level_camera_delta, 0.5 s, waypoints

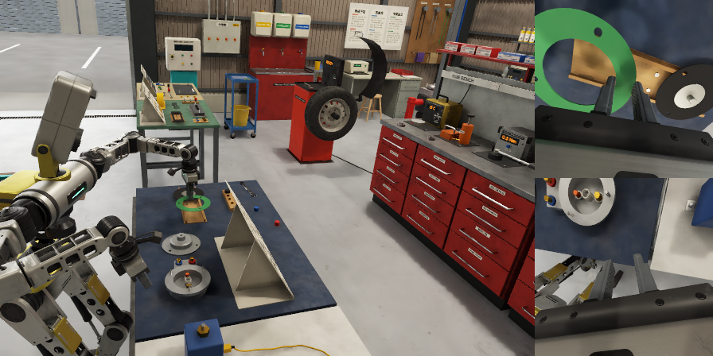R -296 709 845, 21 93 30, 61 12 -79, 29. L -300 797 1534, 0 100 1, -41 -1 91, 25. Base. Camera 886, 3 41 91, 100 -6 0

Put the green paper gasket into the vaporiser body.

R500500500 L533480312499517500496 B500500500
